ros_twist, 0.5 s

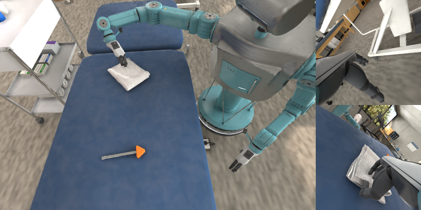R 521 -536 763, 9 10 -99, 23 97 12, 14, tips 18 26 107, 17 68 108, 6 43 74. L 429 260 445, -1 0 -100, -100 0 1, 96, tips 15 12 123, 21 -106 124, 4 -106 125. Camera 860 104 1402, -36 -39 -85, -68 73 -5

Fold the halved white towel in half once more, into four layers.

right_twist: {linear: {x: 0.001, y: 0.007, z: -0.003}, angular: {x: -0.05, y: 0.01, z: 0.00}}
right_gripper: {position: 0.005}
right_thumb: {thumb_x: 0.000, thumb_y: 0.016, thumb_z: -0.006}
right_index: {index_x: 0.002, index_y: -0.013, index_z: -0.004}
right_middle: {middle_x: 0.000, middle_y: 0.000, middle_z: -0.006}
left_twist: {linear: {x: 0.000, y: 0.000, z: 0.000}, angular: {x: 0.00, y: 0.00, z: 0.00}}
left_gripper: {position: 0.096}
left_thumb: {thumb_x: 0.000, thumb_y: 0.000, thumb_z: 0.000}
left_index: {index_x: 0.000, index_y: 0.000, index_z: 0.000}
left_middle: {middle_x: 0.000, middle_y: 0.000, middle_z: 0.000}
